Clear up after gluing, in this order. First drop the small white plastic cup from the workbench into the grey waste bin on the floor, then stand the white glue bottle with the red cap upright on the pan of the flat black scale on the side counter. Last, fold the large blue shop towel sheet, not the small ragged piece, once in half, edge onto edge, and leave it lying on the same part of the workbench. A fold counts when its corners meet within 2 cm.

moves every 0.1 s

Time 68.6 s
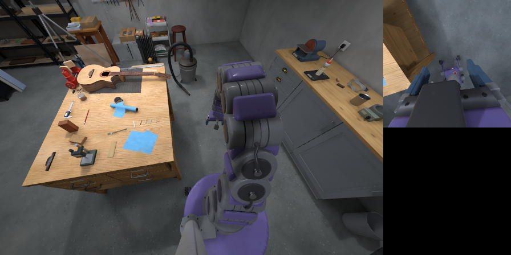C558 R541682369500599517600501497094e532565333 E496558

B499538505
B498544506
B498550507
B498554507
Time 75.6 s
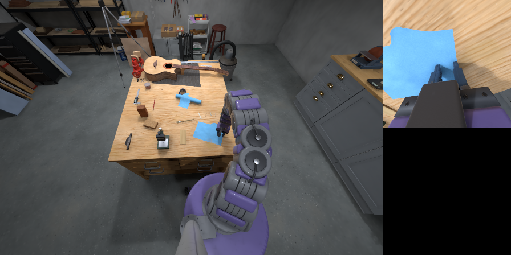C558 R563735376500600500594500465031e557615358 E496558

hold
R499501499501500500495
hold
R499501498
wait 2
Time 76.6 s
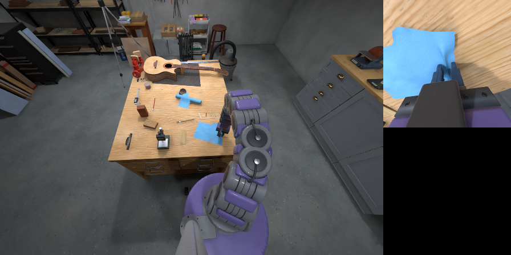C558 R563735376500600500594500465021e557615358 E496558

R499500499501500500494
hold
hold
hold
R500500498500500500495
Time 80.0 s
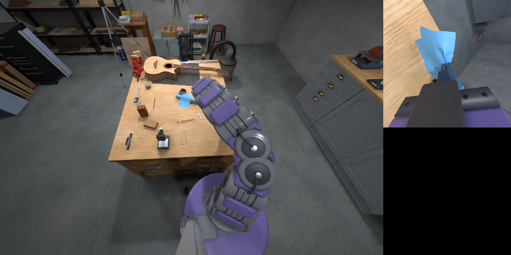C558 R562682376560577478572436473002e518592348 E496558

R473513509500500501500
R473514509500500503500
R473515508501500504500
R475516508503500506500
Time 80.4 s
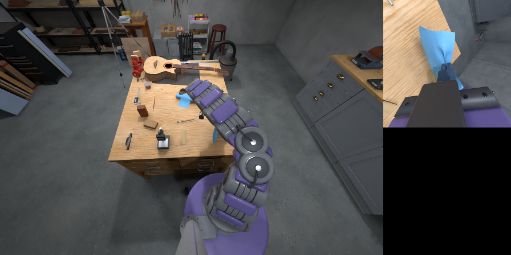C558 R550688380559578478573437473002e516598352 E496558

R478519507504500511500
R480522506505500516500
R484523505506500518500
R488523503507499518500
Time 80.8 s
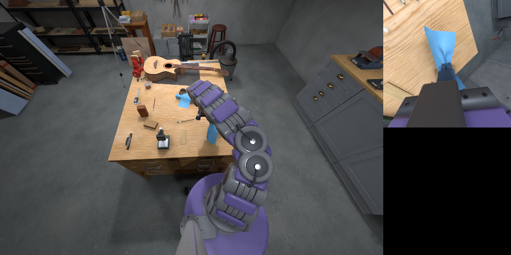C558 R541698383542589484584455469002e518599353 E496558

R492519502507499518500
R495514501507500518500
R497512502507500518500
R499511501506500516500
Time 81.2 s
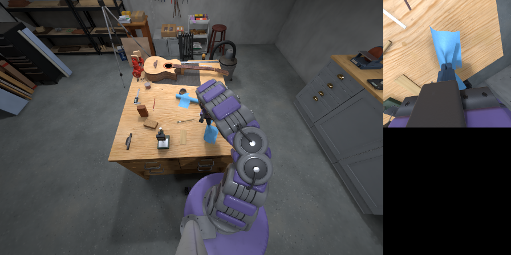C558 R539705385520598492592479466002e524596353 E496558

R499509500505500512500
R500506500504500508500
hold
hold
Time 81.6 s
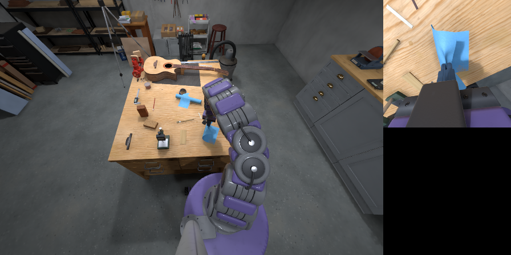C558 R538709385504600499594496465002e530596354 E496558

R500499499500500501500
R500499499
hold
hold
hold
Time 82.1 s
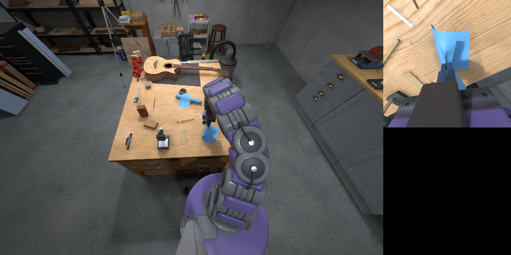C558 R538710385503600499594496465002e530596354 E496558

hold
R501499499
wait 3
R508503495
R515508490501501501500
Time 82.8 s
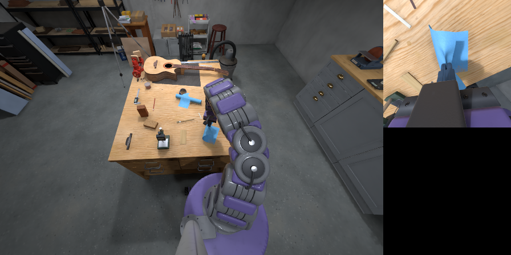C558 R540711384503600499594497465002e531596354 E496558

R519512488501502502500
R519514488501502502500
R516516490
R511516492
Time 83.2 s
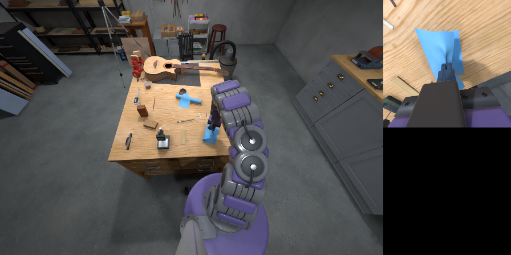C558 R547718379500600500593500463002e539600355 E496558

R507516496
R504517498
R502518498501500501500
R502518498
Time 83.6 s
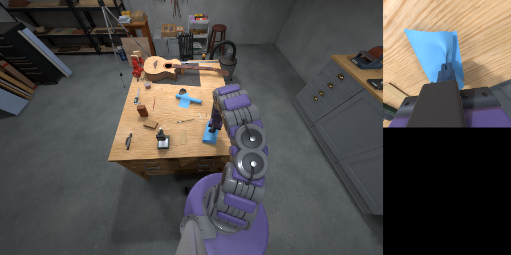C558 R549727379500600500593500463002e542607357 E496558

R502516498
R501514498500500500500
R500508498
R500502498
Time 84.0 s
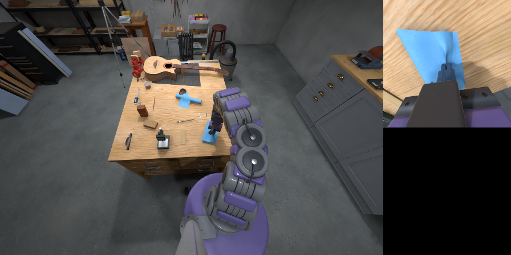C558 R549732378500600500593500463002e543613358 E496558

hold
hold
R500499499500500500520
hold
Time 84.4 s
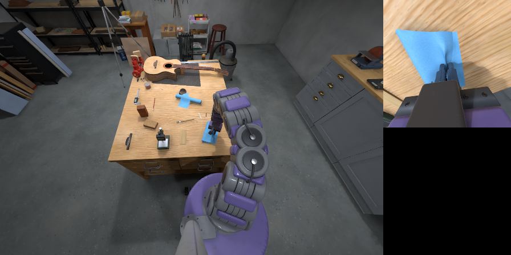C558 R549732378500600500593500463013e543613358 E496558

hold
hold
hold
hold
R500489499
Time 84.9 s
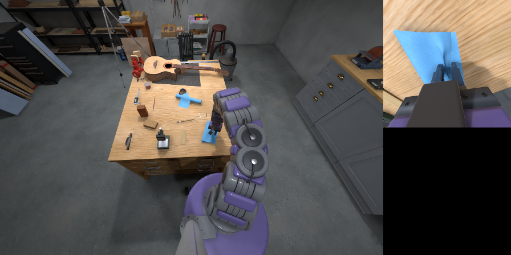C558 R549732378500600500593500463022e543613358 E496558

R500479499
R501472498
R503468499500500500506
R506466500
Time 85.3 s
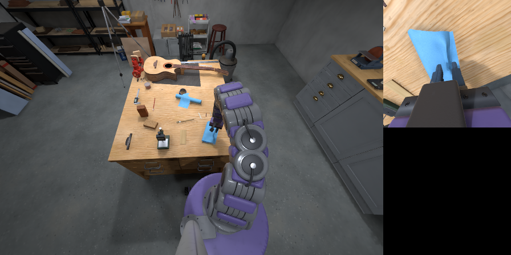C558 R550720378500600500593500463028e543603356 E496558

R512467498500500500524
R522466497
R530465496499500499532
R536465495
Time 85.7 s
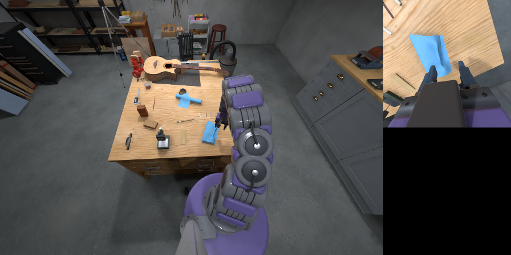C558 R558707377500600501593500463054e548590352 E496558

R538466494499500500532e523477488
R537468494e522479488
R533471495500500499521e521481490
R525477496e517486493
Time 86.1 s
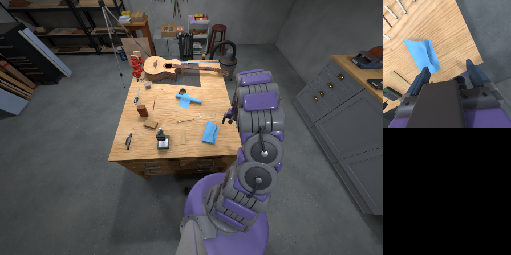C558 R574692375500600501593500463093e558580347 E496558

R517484497e511491495
R509492498e506497499
Re501501501
hold
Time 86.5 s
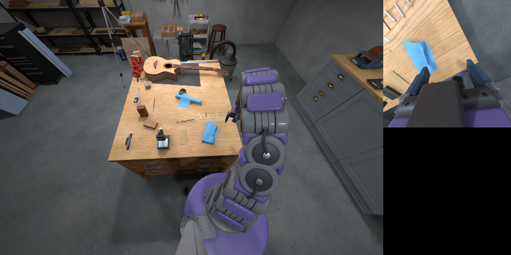C558 R577690375500600500593500463093e561577345 E496558

hold
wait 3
R498498499
hold
hold
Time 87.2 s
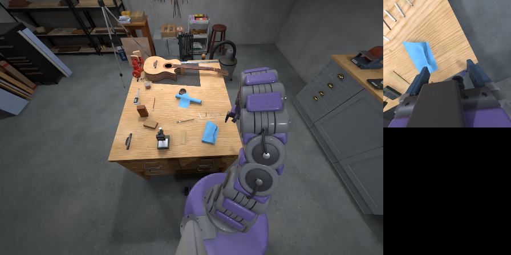C558 R577690375500600500593500463093e560577345 E496558

hold
hold
hold
hold
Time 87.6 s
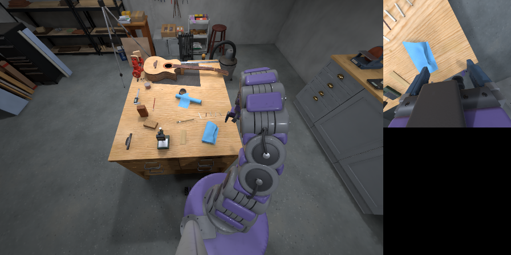C558 R577690375500600500593500463093e560577345 E496558

hold
hold
hold
hold
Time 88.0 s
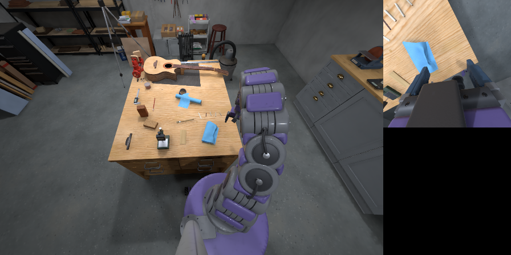C558 R577690375500600500593500463093e560577345 E496558

done
